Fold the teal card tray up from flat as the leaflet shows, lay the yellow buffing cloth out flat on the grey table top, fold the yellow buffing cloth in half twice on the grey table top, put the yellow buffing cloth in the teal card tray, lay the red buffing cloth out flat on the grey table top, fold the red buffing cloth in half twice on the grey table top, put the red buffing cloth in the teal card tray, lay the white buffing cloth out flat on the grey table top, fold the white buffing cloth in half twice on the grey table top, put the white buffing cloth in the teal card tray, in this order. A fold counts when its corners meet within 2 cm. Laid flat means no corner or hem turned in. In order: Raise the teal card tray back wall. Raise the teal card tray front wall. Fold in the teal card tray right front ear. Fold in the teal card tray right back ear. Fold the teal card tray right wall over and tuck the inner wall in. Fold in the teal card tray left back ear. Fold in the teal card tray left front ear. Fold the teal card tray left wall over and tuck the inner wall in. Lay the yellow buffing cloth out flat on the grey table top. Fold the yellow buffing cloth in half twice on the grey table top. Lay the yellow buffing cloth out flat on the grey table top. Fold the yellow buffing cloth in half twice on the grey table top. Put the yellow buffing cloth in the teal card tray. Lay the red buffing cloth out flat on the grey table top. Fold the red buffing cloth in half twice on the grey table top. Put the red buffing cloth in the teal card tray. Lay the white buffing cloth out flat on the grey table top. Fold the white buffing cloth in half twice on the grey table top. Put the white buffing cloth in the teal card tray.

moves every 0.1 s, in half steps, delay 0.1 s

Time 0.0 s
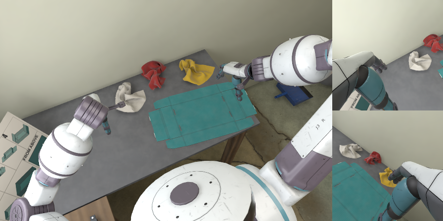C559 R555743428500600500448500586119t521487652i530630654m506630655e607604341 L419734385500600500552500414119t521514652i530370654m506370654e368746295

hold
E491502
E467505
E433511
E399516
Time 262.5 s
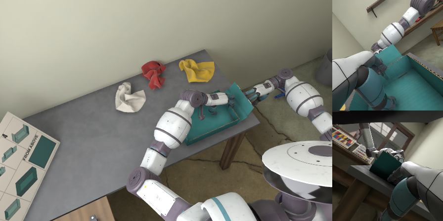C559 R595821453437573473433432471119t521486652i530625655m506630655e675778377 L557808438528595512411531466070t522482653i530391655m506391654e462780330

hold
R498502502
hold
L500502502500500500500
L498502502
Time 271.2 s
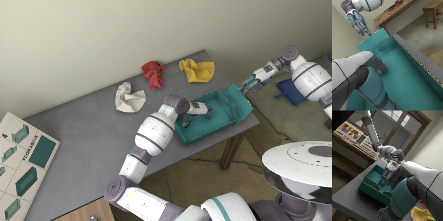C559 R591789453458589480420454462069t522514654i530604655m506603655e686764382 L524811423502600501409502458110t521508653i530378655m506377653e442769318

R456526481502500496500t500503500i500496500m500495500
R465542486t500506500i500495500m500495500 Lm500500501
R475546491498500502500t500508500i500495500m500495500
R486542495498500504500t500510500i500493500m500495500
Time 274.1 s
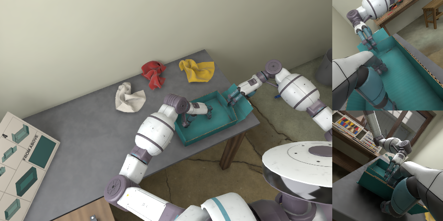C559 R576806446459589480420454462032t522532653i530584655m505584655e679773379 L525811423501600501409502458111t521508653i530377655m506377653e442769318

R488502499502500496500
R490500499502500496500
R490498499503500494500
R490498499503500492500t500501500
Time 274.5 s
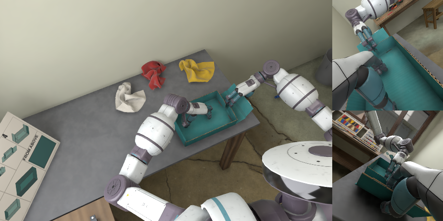C559 R574806445461590482418457462033t522531653i530584655m505584655e678773380 L525811423501600501409502458111t521508653i530377655m506377653e442769318

R490496499505500490500
R492494497503500492500
R492494497503500492500t499502500
R492496499503500494500t499503500
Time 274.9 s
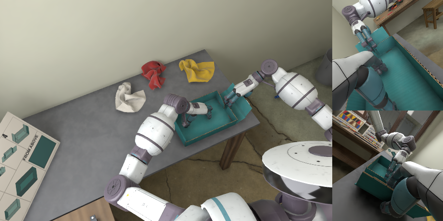C559 R573805445467593484416463460033t522530653i530584655m505584655e678772381 L525811423501600501409502458111t521508653i530377655m506377653e442769318

R490496501502500496500
R492494499500500496500
R492494499500500496500t500504499
R494496499502500496500
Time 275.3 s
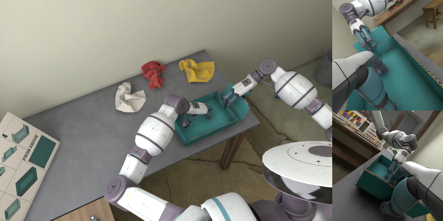C559 R571804444470594486415467460033t521531654i530584655m505584655e678771382 L525811423501600501409502458111t521508653i530377655m506377653e442769318

R494496499
R494494499
R494494499t501502500
R494494499498500502500e502494504
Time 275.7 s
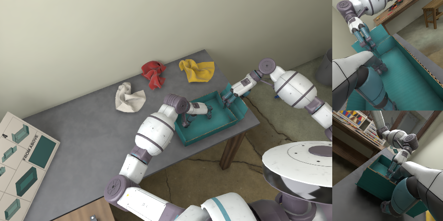C559 R570802443472595487414469460031t521532653i530584655m505584655e678770382 L525811423501600501409502458111t521508653i530377655m506377653e442769318

R494494499
R496494502t501503499
R496496502
R498496502
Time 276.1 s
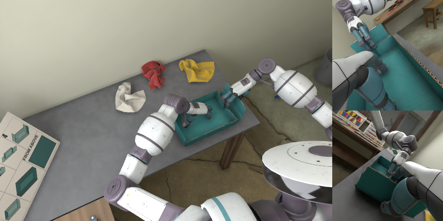C559 R569800443471595486414468460032t521531653i530584655m505584655e678769383 L525811423501600501409502458111t521508653i530377655m506377653e442769318

hold
hold
R498502502
hold
R498502502498500502500m501501500
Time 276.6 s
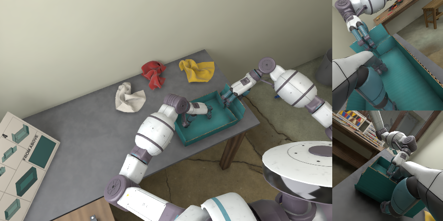C559 R569800443471595486414468460032t521531653i530584655m505584655e678769383 L525811423501600501409502458111t521508653i530377655m506377653e442769318

R498500502498500504500
R498500502497500506500t500501500i500502500m500503500
R498500502495500508500
R498500502495500512500t500500499i500502500
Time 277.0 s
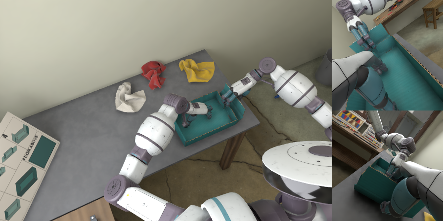C559 R569799443468593485415464460034t522531653i530585655m506586655e678770383 L525811423501600501409502458111t521508653i530377655m506377653e442769318

R498498502495500512500t500499499i500502500m500502500
R498498502495500512500m500501500
R498498502493500511500t500499500i500503500m500503500
R498500502493500511500
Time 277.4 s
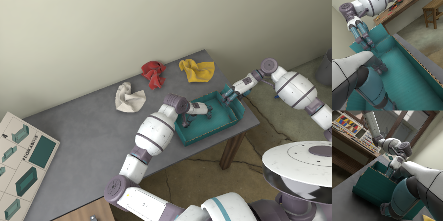C559 R569798443459589481419455462042t521526653i530588655m506588655e678773381 L525811423501600501409502458111t521508653i530377655m506377653e442769318

R496498504495498512500t501499500i500503500m500503500
R496498504495500510500
R494496501495500508500t500499500i500504500m500504500
R492496499497500506500t500501500i500502500m500502500
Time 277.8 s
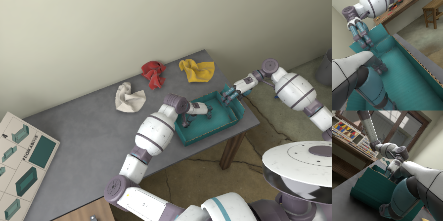C559 R568797442454586477422448464048t522523653i530591655m506591655e676774380 L525811423501600501409502458111t521508653i530377655m506377653e442769318

R490496497498500504500t500498500i500504500m500504500
R492496499498500504500t500501500i500502500m500502500
R492494499498500504500t500498499i500505500m500504500
R492494499497500506500t500501499i500502500m500502500
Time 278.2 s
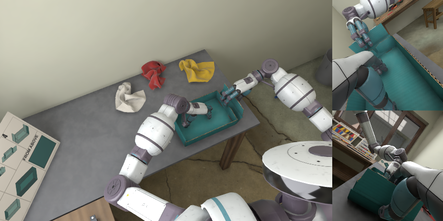C559 R567796442451584476424445464057t522518654i530595655m506595655e676775379 L525811423501600501409502458111t521508653i530377655m506377653e442769318

R490494499t500499499i500504500m500504500
R492496499498500504500t500501500i500502500
R492496499498500504500t500499500i500505500m500505500
R492496499497500506500t500502500i500502500m500502500
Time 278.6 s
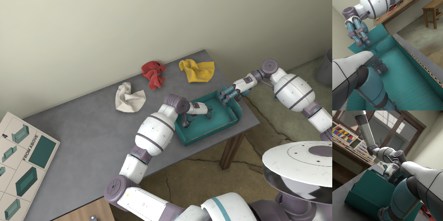C559 R565794441448582475426443465066t522513653i530599655m505599655e675776379 L525811423501600501409502458111t521508653i530377655m506377653e442769318

R494494501495500508500t500499500i500505500m500504500
R496496502495500510500t500501500i500502500m500502500
R496494502495500510500t499500500i500503500m500503500
R496494502495500512500
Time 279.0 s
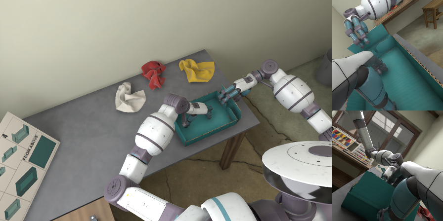C559 R564792440443577473430437467074t521509653i530604655m505604655e673778378 L525811423501600501409502458111t521508653i530377655m506377653e442769318

R496494502495500512500t500501500i500502500m500502500
R496496502493500511500i500502500m500502500
R496496502493500511500e494506495
R496494502495500512500i500502500m500502500
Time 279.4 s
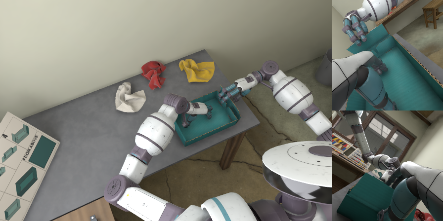C559 R563790440437572470435431470078t521508653i530606655m505606655e672780377 L525811423501600501409502458111t521508653i530377655m506377653e442769318

R498494502495500512500
R498496500493500511500t500504501i500499500m501500500
R500496502493500511500t500505501i500499500
R500498502495500512500i500498500m500498500
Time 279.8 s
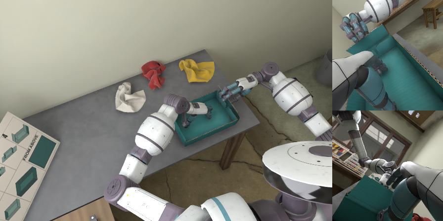C559 R563788440432565467441424472078t521508653i530606655m506607655e671781376 L525811423501600501409502458111t521508653i530377655m506377653e442769318

R500498502495500514500t500504500i500499500m500499500
R500498502493500513500t500507500i500497500m500498500
R498498504493500511500t501513499i500493500m500496499
R498500504495500512500t501510500i500495500m500497499
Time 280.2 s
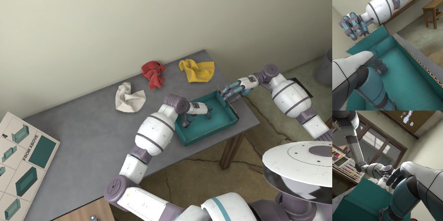C559 R563787440426558465448418476072t521512654i530604655m506605655e669784374 L525811423501600501409502458111t521508653i530377655m506377653e442769318

R498500502495498510500t500499500i500501500m500499500
R500502502495498506500
Rt500493500
hold
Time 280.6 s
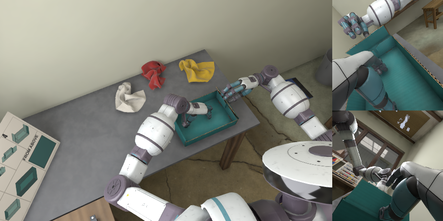C559 R563786440423553463452415478067t521515653i530603655m506603655e667786374 L525811423501600501409502458111t521508653i530377655m506377653e442769318

Rt500495500
Rt500495500
R496506502t500498500i500499500m500499500
R496506500500500500500
R494504499t500501500i500498500m500498500
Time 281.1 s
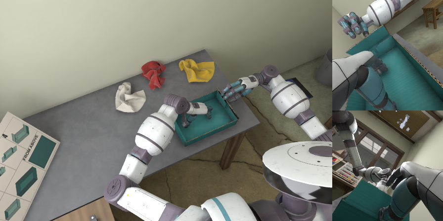C559 R563786440424553463452415478068t521514653i530603655m506603655e667786374 L525811423501600501409502458111t521508653i530377655m506377653e442769318

R492502497502502498500i500499500m500499500
R490502497502502496500t501507500i500496500m500498500
R492502497502500496500t501516499i500491499m500495499
R492504497503500494500t501517498i500490499m500494499
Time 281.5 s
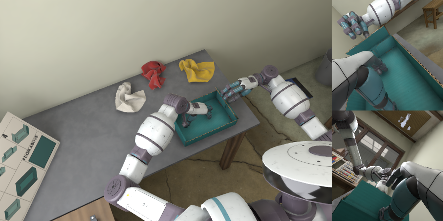C559 R562785439424555465450416476062t521517653i530599655m506601655e667785373 L525811423501600501409502458111t521508653i530377655m506377653e442769318

R492506499503500492500t502523496i500485498m500490499
R494506499503500492500t501516497m500491499
R496506502505500492500t501515497i500488498m500490499
R498508502505500494500t500508499m500492499
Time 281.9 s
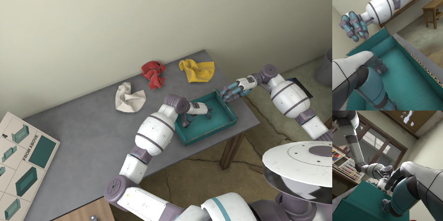C559 R561786439427559466447419475027t523540650i530584653m506591653e668785374 L525811423501600501409502458111t521508653i530377655m506377653e442769318

R500508504503500494500t500509498i500492499m500492499
R502508504501500494500t500505500m500494500e511490507
R501506506503500494500t500507498i500493499m500494500
R501508506503500494500t501507497i500493498m500495499
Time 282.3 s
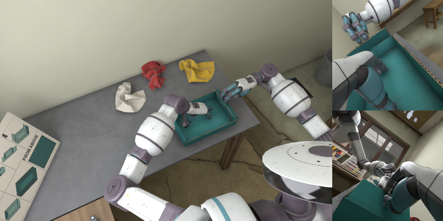C559 R561787439430563467443422473007t523550648i530575652m506580652e670783375 L525811423501600501409502458111t521508653i530377655m506377653e442769318

R502510504503500494500t500506498m500497499
R502510502503500492500t500501500i499497499
R502510502503500490500t500499501m500501501
R500508502505500490500t500496502i500499500
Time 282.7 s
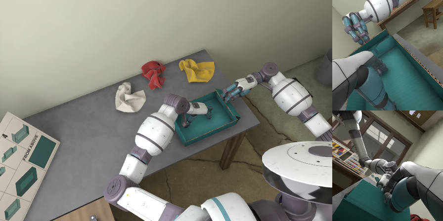C559 R562788439433567469440426471000t523556647i530572651m506576652e671782376 L525811423501600501409502458111t521508653i530377655m506377653e442769318

R500506504505500488500t500493503i500501501m500502501
R500506504505502486500t499493503i500502501
R500506504508502485500t499490503i500502501
R498508502508500485500t498486504i500505501m500502501
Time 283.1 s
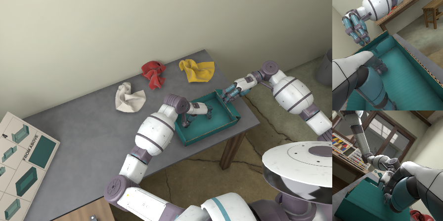C559 R562789439439574472433432469003t523553648i529574652m506578653e673779377 L525811423501600501409502458111t521508653i530377655m506377653e442769318

R498506502505500486500t498485505i500505502m500502502
R500506504505500486500t499485504i500505502m500503502
R500508504507500487500t499487503m500502501
R498508502507500487500t500488502
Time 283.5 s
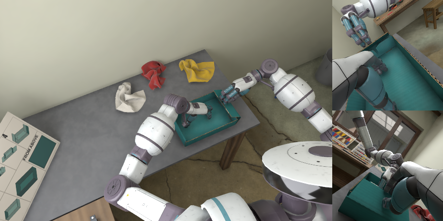C559 R563790440448582476426443465021t522540652i529581655m506581655e675775380 L525811423501600501409502458111t521508653i530377655m506377653e442769318

R498510502505500486500t499488502i500502500m500502500
R498512502505500488500i500501500m500501500
R498514502503500492500t500489501i500502500m500502500
R498516502
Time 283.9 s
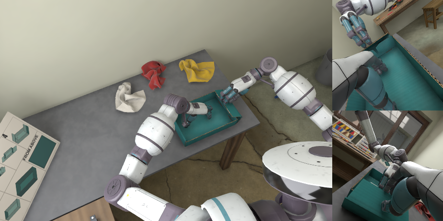C559 R563791440456587480421451462030t521532654i529582655m506582655e676773381 L525811422501600501409502458111t521508653i530377655m506377653e442769318

R498518502t500493500i500502500m500502500
R498520502t500496500
R498520500t500497500i500502500m500502500
R496520500i500503500m500503500
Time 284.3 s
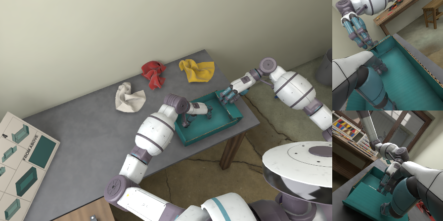C559 R563792440456588480421452462037t521526654i529584655m506584655e676773381 L525811422501600501409502458111t521508653i530377655m506377653e442769318

R496524500t501496500
R496502502
R496502502498500502500
Rt502498501
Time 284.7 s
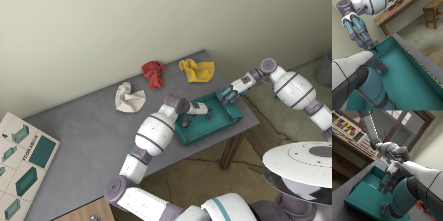C559 R564793440457588481420453462040t520526653i529587655m506587655e677773381 L525811422501600501409502458111t521508653i530377655m506377653e442769318

hold
Rt501501500
Rt501502500
hold
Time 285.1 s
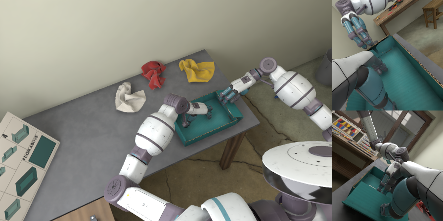C559 R564792440457588481420453462042t521525653i529587655m506587655e676773381 L525811423501600501409502458111t521508653i530377655m506377653e442769318

Rt500504500
R500508502i500498500m500498500
R502508502498500500500i500497499m500498499
R506508505500500498500t501505499i500494499m500497499
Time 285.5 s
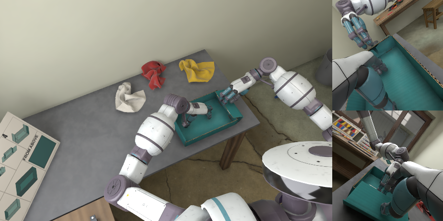C559 R564792440457588481420453462038t521528653i529586655m506587655e676773381 L525811423501600501409502458111t521508653i530377655m506377653e442769318

R505508507500500498500t501509498i500492498m500496499
R505508507500500498500t502511498i500492498m500496499
R505508507500500498500t502511498i500492498m500495499
R505506507500498496500t501506499i500495499m500497499
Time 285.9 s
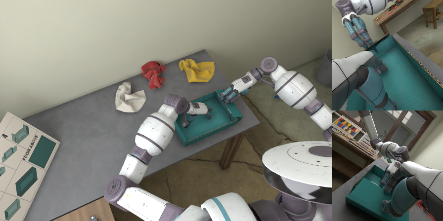C559 R565793441458589481420454462023t521537652i529579653m506582654e677772381 L525811423501600501409502458111t521508653i530377655m506377653e442769318

R507506507t500505498i500496499m500497499
R507506507500500496500t500497501i500501501m500501501
R507506507m500501501
R505504507502500496500t500495502i500502501
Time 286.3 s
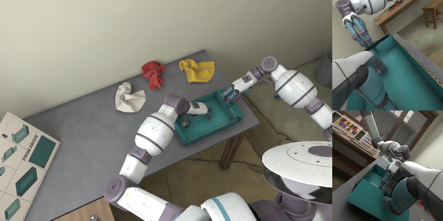C559 R567794442461590481419456461013t522544650i529575653m506579653e677771382 L525811423501600501409502458111t521508653i530377655m506377653e442769318

R505506507503500494500t499495501i500503500m500502500
R506506505503500492500t499493502i500506501m500504501
R506506505503500492500t499491501i500509501m500505500
R505506507503500494500t500494501i501506501m500503500
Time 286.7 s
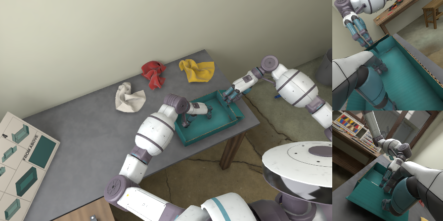C559 R568794442464592483417460461024t522537652i529579654m506583654e678770382 L525811423501600501409502458111t521508653i530377655m506377653e442769318

R505508507503500494500t500494500i501508501m500504500
R507508507503500494500t500498500i500505501m500501500
R508508505503500494500t500495500i500508500m500503500
R506508505500500498500t500497500i500505500m500501500
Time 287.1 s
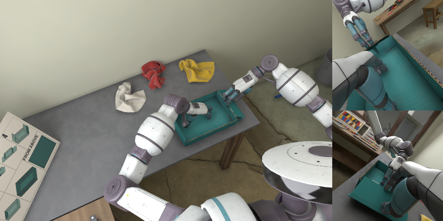C559 R570795443468594485416465460039t521529653i530588655m506590655e679769383 L524811423501600501409502458111t521508653i530377655m506377653e442769318

R505510507497500506500t500495501i500508500m500504500
R505514507493500511500t500497500i500501500m500502499
R505514507493500513500t500495500i500502500m500505499
R505514507492500515500t500497500i500499500m500502500
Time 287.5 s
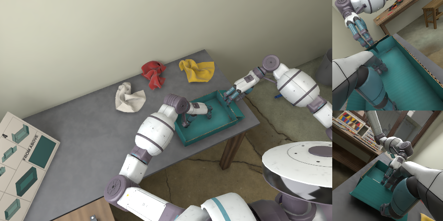C559 R571796444465592483417461460049t521525653i530595655m506594654e679770382 L525811423501600501409502458111t521508653i530377655m506377653e442769318

R506514505492500515500t500495500i500503500m500505500
R504516504493500513500t500497500i500502500m500503500
R502514504493500513500t500495500i500504500m500505500
R500512504493500513500t500498500i500501500m500502501
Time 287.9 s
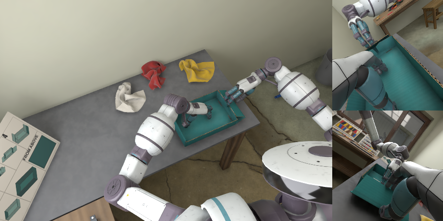C559 R572798444455587479422450462058t521520653i530598655m506598654e678774379 L525811423501600501409502458111t521508653i530377655m506377653e442769318

R498512502493500513500m500500501e495512493
R494510499493500513500t501502500i500497500m500497500
R492508499493500513500t501503500i500499500m500499500
R492506499495500512500t501507499i500496499m500498499
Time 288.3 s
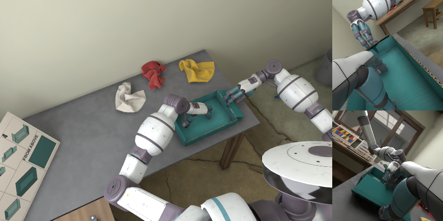C559 R572799444447581475427441465061t521518653i530599655m506600655e677777378 L525811423501600501409502458111t521508653i530377655m506377653e442769318

R490504499498500504500
R488504497500500498500t500506500i500497500
R488502497t500506500i500497500m500496500
R490502497500500496500i500496500
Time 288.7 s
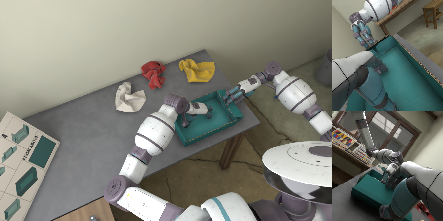C559 R570799443443578473430437466057t521521653i530597654m506600654e675778377 L525811423501600501409502458111t521509653i530377655m506377653e442769318

R490502499502500496500t501508499i500495499m500495499
R490500499502500496500t501509499i500494499m500494499
R488502497500500496500t501510499i500493500
R488502497500500496500t501511499
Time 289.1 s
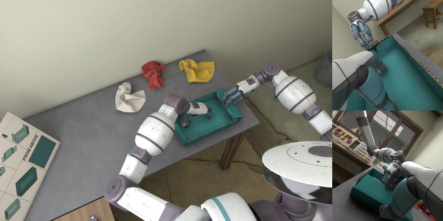C559 R568798442446580475428440465056t521522653i530596654m506600655e675778378 L525811423501600501409502458111t521509653i530377655m506377653e442769318

R488502499502500496500i500492499m500493499
R488504499502500496500t501512499
R486504497503500494500t501513498i500491498
R486506497501500494500t501515498
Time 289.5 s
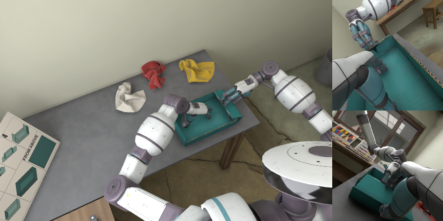C559 R567798441448582476426443465055t522522653i530596655m506600655e675777378 L525811423501600501409502458111t521509653i530377655m506377653e442769318

R486508497501500494500
R486510497502500496500t501516497i500489498m500492498
R484510494502500496500t501517497
R484510494501500494500t501518497i499488498m500491498
